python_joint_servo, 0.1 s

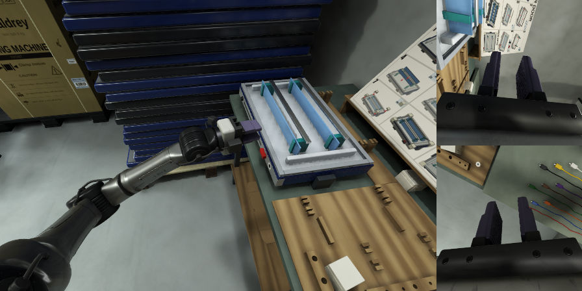R joints 122 78 -74 141 111 -104 66, 303 -321 383, 39 0 -92, -1 -100 0, 25. L joints 22 43 -15 114 -132 26 -86, 595 274 212, 88 -47 0, 0 0 100, 25. Torso joints 304. Base. Head 44 48. Camera 217 54 623, 48 46 -74, 69 -72 0
right.servo_j([2.129, 1.355, -1.288, 2.454, 1.936, -1.819, 1.153])
right.gripper.move(0.025)
left.servo_j([0.376, 0.751, -0.265, 1.982, -2.312, 0.461, -1.495])
left.gripper.move(0.025)
torso.move(0.304)
base.move(0.000, 0.000, 0.000)
head.move(0.761, 0.840)

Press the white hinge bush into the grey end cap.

right.servo_j([2.128, 1.353, -1.289, 2.453, 1.933, -1.818, 1.154])
left.servo_j([0.320, 0.742, -0.225, 2.048, -2.351, 0.483, -1.467])
head.move(0.759, 0.840)
